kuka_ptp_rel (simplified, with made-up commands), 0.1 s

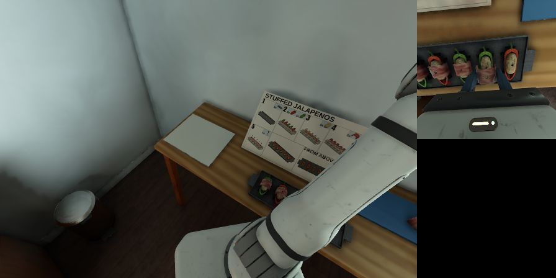R joints 67 25 139 -1 16 -23, 191 -316 888, 0 0 -100, -69 -72 0, 43. Torso joints 539. Base. Head -9 48. Camera 1 138 1568, 65 -11 -75, -16 -99 0

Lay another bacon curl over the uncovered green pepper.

PTP_REL {A1 -0.05, A2 0.76, A3 0.06, A4 -0.04, A5 -0.82, A6 0.08}
GRIP(38.9)
